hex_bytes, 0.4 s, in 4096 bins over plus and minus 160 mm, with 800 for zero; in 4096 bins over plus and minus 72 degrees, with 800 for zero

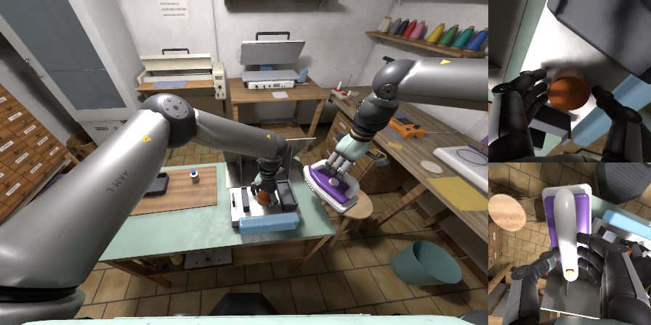R 332 428 381, 0 100 0, -86 0 -52, 22, tips 0 -22 145, 23 18 146, 0 18 146, -23 18 146. L 86 610 387, 0 100 0, 56 0 -83, 71, tips 0 45 145, 23 -43 147, 0 -43 147, -23 -42 147. Base. Camera 706, 0 71 70, 100 0 0

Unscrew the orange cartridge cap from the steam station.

800800800800800800F268008008008008008008008008008008008007FD7F580F8008008008CF8007B680080085080080084F800800852800800800800
